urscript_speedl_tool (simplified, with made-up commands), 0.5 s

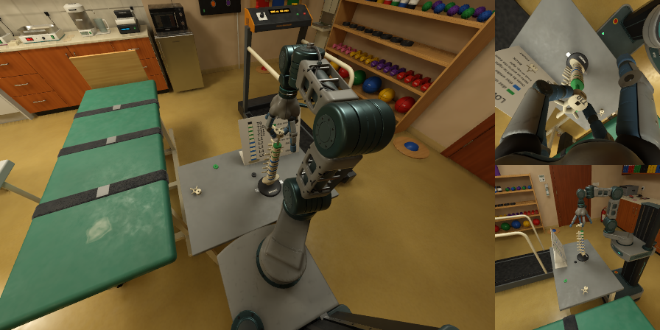R 131 438 515, 0 100 0, -92 0 -39, 29, tips 0 -24 157, 98 0 156, 0 25 157, -109 0 150. Base. Head -22 52. Camera 855, 0 78 62, 100 0 0

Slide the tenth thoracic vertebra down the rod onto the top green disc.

speedl(in_tool([-0.001, 0.000, 0.017, 0.00, 0.00, 0.00]), a=5)
rq_move(232)
set_thumb([0.000, 0.000, 0.000])
set_index([0.000, 0.000, 0.000])
set_middle([0.000, 0.000, 0.000])
set_ring([0.000, 0.000, 0.000])
set_base([0.000, 0.000, 0.000])
set_head([0.00, 0.00])
